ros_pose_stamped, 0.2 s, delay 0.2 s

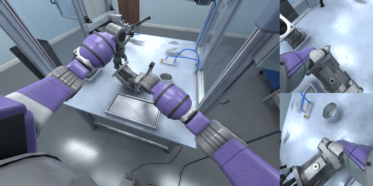R 519 215 93, 37 90 -25, 47 -41 -78, 0, tips 63 96 79, 23 80 105, 5 85 112, -13 78 106. L 545 265 123, -5 -50 -86, -34 -80 49, 0, tips 64 -96 79, 23 -81 105, 4 -84 112, -14 -78 105. Camera 75 25 530, 60 21 -77, 33 -94 0
right_pose: {position: {x: 0.5190, y: 0.2153, z: 0.0933}, orientation: {x: -0.785, y: -0.096, z: -0.301, w: 0.534}}
right_gripper: {position: 0.0000}
right_thumb: {thumb_x: 0.0635, thumb_y: 0.0962, thumb_z: 0.0788}
right_index: {index_x: 0.0233, index_y: 0.0804, index_z: 0.1046}
right_middle: {middle_x: 0.0048, middle_y: 0.0846, middle_z: 0.1115}
right_ring: {ring_x: -0.0129, ring_y: 0.0785, ring_z: 0.1061}
left_pose: {position: {x: 0.5452, y: 0.2650, z: 0.1230}, orientation: {x: 0.949, y: -0.173, z: 0.022, w: 0.261}}
left_gripper: {position: 0.0000}
left_thumb: {thumb_x: 0.0641, thumb_y: -0.0955, thumb_z: 0.0794}
left_index: {index_x: 0.0231, index_y: -0.0807, index_z: 0.1047}
left_middle: {middle_x: 0.0044, middle_y: -0.0844, middle_z: 0.1116}
left_ring: {ring_x: -0.0136, ring_y: -0.0780, ring_z: 0.1055}

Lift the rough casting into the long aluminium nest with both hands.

right_pose: {position: {x: 0.5192, y: 0.2158, z: 0.1156}, orientation: {x: -0.785, y: -0.097, z: -0.300, w: 0.532}}
right_thumb: {thumb_x: 0.0648, thumb_y: 0.0945, thumb_z: 0.0809}
right_index: {index_x: 0.0232, index_y: 0.0802, index_z: 0.1054}
right_middle: {middle_x: 0.0050, middle_y: 0.0853, middle_z: 0.1115}
right_ring: {ring_x: -0.0129, ring_y: 0.0784, ring_z: 0.1060}
left_pose: {position: {x: 0.5434, y: 0.2568, z: 0.1507}, orientation: {x: 0.949, y: -0.173, z: 0.021, w: 0.262}}
left_thumb: {thumb_x: 0.0634, thumb_y: -0.0961, thumb_z: 0.0794}
left_index: {index_x: 0.0231, index_y: -0.0806, index_z: 0.1047}
left_middle: {middle_x: 0.0043, middle_y: -0.0843, middle_z: 0.1115}
left_ring: {ring_x: -0.0137, ring_y: -0.0785, ring_z: 0.1059}
